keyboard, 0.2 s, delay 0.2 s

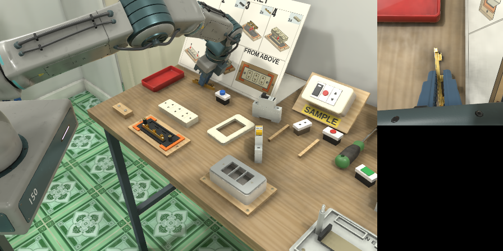R -3 615 1029, -33 89 32, 68 -2 74, 9. Camera 636, -5 61 79, 100 9 0

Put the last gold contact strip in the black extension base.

> a1 r5 q1 x3
